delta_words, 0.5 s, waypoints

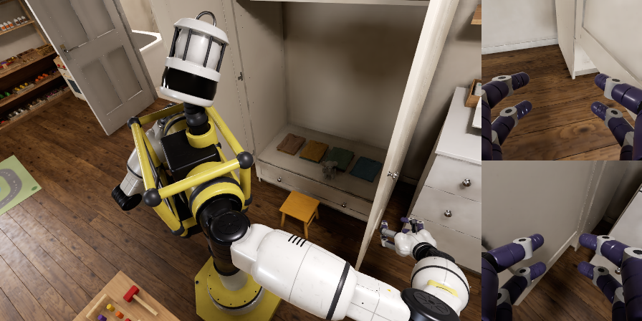R 560 1272 756, 0 57 82, 100 -7 5, 62, tips 29 -44 235, 29 44 234, -29 44 234, -29 -44 235. L -429 1551 1466, 64 42 64, 69 7 -72, 117, tips 29 71 234, 29 -71 234, -29 -71 235, -29 72 235. Camera 1881, -10 68 72, 99 15 0

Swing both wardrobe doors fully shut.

R left 21 down 15 away 29 tipaway 1 cw 3 close 16t500509500i500491500m500491500r500509500 L right 29 up 24 near 8 tipaway 1 ccw 1 tipright 1 close 16t500491500i500508500m500508500r500491500
